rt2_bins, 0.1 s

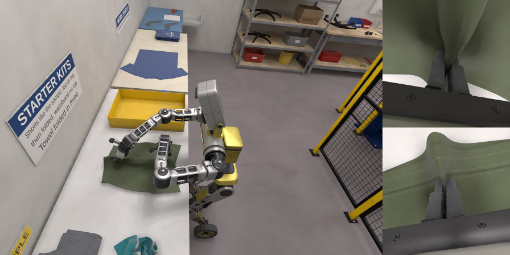R 658 1 859, 50 -1 -87, -3 -100 -1, 4. L 337 18 868, 0 0 -100, -2 -100 0, 7. Base. Camera 314 882 2010, -10 -72 -68, -99 4 11

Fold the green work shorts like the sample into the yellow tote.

0 127 128 134 128 128 125 252 128 128 131 128 128 126 242 128 128 128
